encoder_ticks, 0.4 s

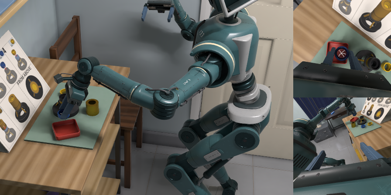R joints 46 31 -8 119 -69 92 -15, 361 -96 223, -8 92 -38, 99 4 -11, 110. L joints 89 77 -78 90 -110 81 45, 515 530 95, 41 25 -88, 53 -85 0, 42. Torso joints 261. Base. Camera -174 1726 1090, 25 -79 -56, -95 -31 2
2576,2401,1955,3402,1262,3093,1880,110,3064,2922,1161,3075,794,2967,2563,42,261,0,0,2048

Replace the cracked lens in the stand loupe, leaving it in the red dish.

2576,2401,1955,3402,1261,3093,1880,110,3020,2940,1144,3084,777,2915,2591,33,261,0,0,2048
